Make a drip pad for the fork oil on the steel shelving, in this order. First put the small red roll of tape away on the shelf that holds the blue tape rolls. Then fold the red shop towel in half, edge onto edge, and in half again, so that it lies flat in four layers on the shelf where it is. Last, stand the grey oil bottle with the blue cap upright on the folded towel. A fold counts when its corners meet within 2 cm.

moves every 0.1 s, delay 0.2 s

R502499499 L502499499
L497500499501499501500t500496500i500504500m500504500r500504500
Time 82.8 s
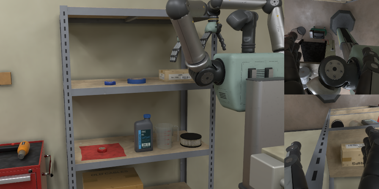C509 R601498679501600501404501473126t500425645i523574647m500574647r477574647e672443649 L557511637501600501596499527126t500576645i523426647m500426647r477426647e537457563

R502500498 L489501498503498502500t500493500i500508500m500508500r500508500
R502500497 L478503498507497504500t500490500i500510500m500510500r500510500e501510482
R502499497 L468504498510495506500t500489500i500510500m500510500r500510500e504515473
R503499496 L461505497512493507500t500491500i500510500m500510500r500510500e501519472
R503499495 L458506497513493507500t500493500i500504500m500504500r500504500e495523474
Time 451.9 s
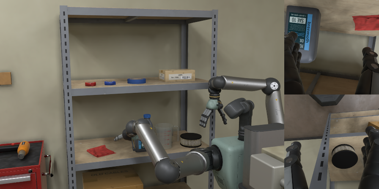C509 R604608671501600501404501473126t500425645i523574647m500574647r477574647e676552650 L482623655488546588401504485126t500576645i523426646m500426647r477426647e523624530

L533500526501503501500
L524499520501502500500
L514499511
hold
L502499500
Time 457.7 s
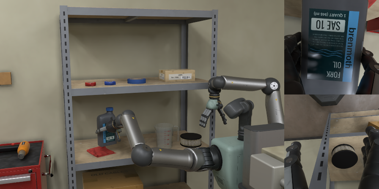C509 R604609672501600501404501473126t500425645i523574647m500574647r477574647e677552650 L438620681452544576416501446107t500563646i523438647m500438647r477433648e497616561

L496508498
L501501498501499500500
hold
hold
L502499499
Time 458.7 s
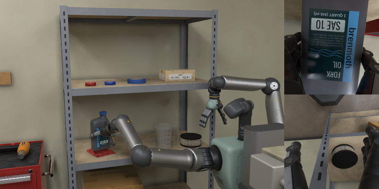C509 R604609672501600501404501473126t500425645i523574647m500574647r477574647e677552650 L433627681449544574418501443107t500563646i523438647m500438647r477433648e497617561

L502504499
L502502499
hold
hold
hold
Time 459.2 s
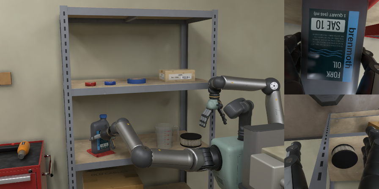C509 R604609672501600501404501473126t500425645i523574647m500574647r477574647e677552650 L433631681449544574418501443107t500563646i523438647m500438647r477434648e498617560

hold
L502499499
L502500499
hold
hold
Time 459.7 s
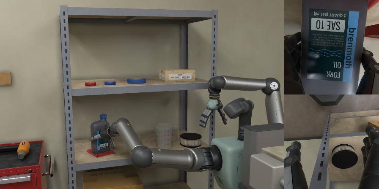C509 R604609672501600501404501473126t500425645i523574647m500574647r477574647e677552650 L433631681449544574418501443107t500563646i523438647m500438647r477434648e498617560

L501500499t500486502i500510502m500510502r500502501
Lt500499500i500500501m500500501r500500501
Lt500501500i500499500m500499500r500499500
hold
Lt500500501i500499500m500499500r500500501
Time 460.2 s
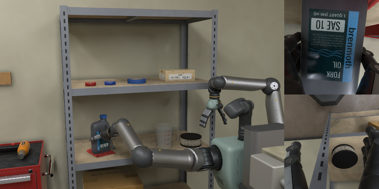C509 R604609672501600501404501473126t500425645i523574647m500574647r477574647e677552650 L433632681449544574418501443110t500564646i523436647m500437647r477431648e498617560

Lt500500501
Lt500504500i500495500m500495500r500499500
Lt500507501i500493501m500491500r500498500
Lt500511498i500493500r500497499
L501499500t500507499i500495500m500495500r500497499
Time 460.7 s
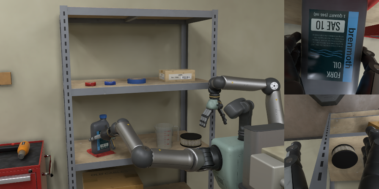C509 R604609672501600501404501473126t500425645i523574647m500574647r477574647e677552650 L433632681449544574418501443121t500569646i523431647m500431647r477428647e498617560

Lt500503499
Li500499500
hold
Lr500501500
hold
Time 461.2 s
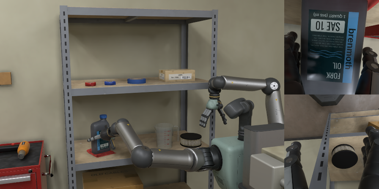C509 R604609672501600501404501473126t500425645i523574647m500574647r477574647e677552650 L433632681449544574418501443126t500576645i523426647m500426647r477425647e498617560

hold
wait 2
L504497496
L507494491
L511490486
L513489483
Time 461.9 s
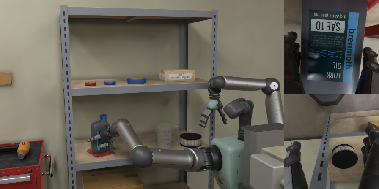C509 R604609672501600501404501473126t500425645i523574647m500574647r477574647e677552650 L434632680449544574418501443126t500576645i523426647m500426647r477426647e499616558

L515487478
L519483473
L522482469
L524484466499500500500
L525486464
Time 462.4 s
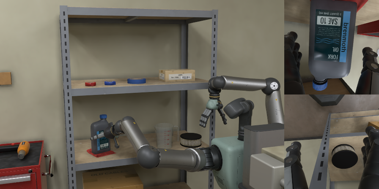C509 R604609672501600501404501473126t500425645i523574647m500574647r477574647e677552650 L441625670449543574418501443126t500576645i523426647m500426647r477426647e506614550

L527487462
L527488462e528511473
L526488461e520523478
L525488462e511531484
L524489464e506532489
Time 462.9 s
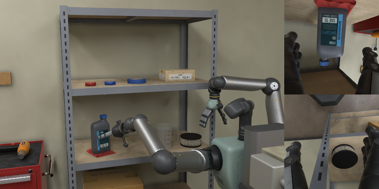C509 R604609672501600501404501473126t500425645i523574647m500574647r477574647e676553650 L456617648449544574418500443126t500576645i523426647m500426647r477426647e523618532

L521491470e506524492
L516493479e508512493
L510495488e506504496
Le503499499
hold
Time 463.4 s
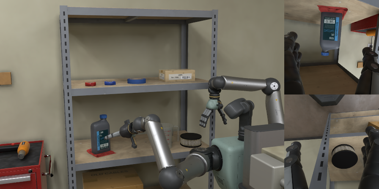C509 R604608671501600501404501473126t500425645i523574647m500574647r477574647e676553650 L466613632449544574418501443126t500576645i523426647m500426647r477426647e527629527

hold
L501499500500500501500
hold
hold
hold
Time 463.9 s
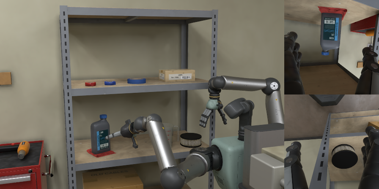C509 R604609671501600501404501473126t500425645i523574647m500574647r477574647e676552650 L467613631449544574418500443126t500576645i523426647m500426647r477426647e528629527

hold
hold
hold
hold
hold
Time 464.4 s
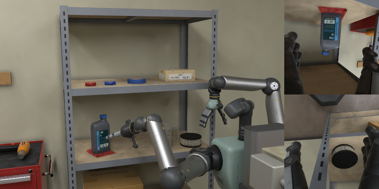C509 R604609671501600501404501473126t500425645i523574647m500574647r477574647e676552650 L467613631449544574418500443126t500576645i523426647m500426647r477426647e528629527

hold
hold
hold
hold
hold
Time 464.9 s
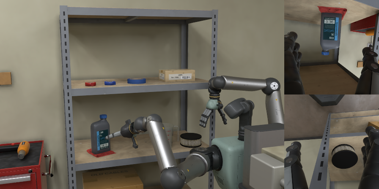C509 R604608671501600501404501473126t500425645i523574647m500574647r477574647e676552650 L467613631449544574418500443126t500576645i523426647m500426647r477426647e528629527

done
